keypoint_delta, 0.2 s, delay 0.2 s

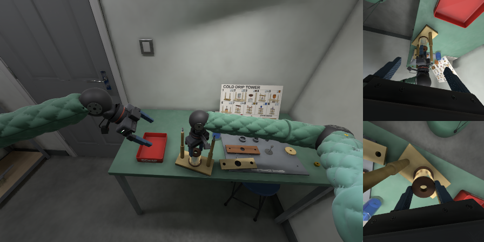R 75 580 453, 0 100 0, -83 0 -57, 56. L -127 385 400, 64 75 17, -9 -15 99, 109. Base. Camera 689, 0 64 77, 100 0 0

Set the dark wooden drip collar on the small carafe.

R500507499496500497505500504 L500500499500499501500499501 B500500500
